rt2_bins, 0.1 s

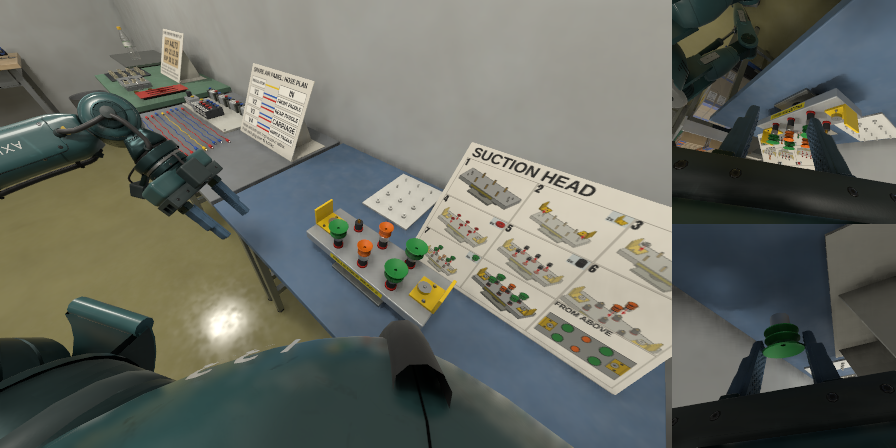R 532 -518 922, 40 47 -79, -77 64 0, 42. L 342 283 1044, 0 -61 -79, 100 1 0, 54. Base. Head 15 46. Camera 107 21 1338, 67 18 -72, 26 -97 0

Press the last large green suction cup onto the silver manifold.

0 117 119 141 128 128 128 180 128 128 128 128 128 128 129 128 128 128 128 128
